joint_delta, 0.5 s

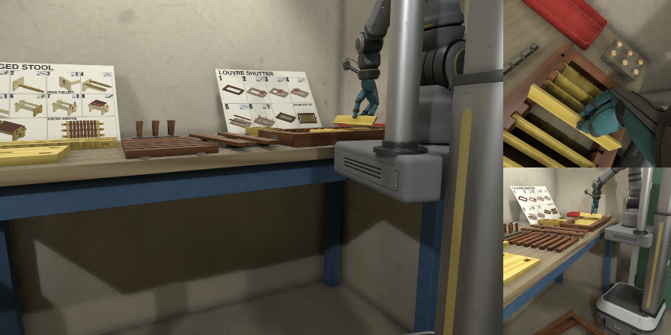R joints 73 -7 72 128 4 49 82, 386 27 871, 2 54 -84, 13 -84 -53, 2, tips 12 32 104, 18 45 105, 4 47 105. Torso joints 455. Base. Camera -605 500 893, 98 -13 -17, -14 -99 -2

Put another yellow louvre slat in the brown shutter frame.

R503508509508503483520498t502509497i498494497m500496498
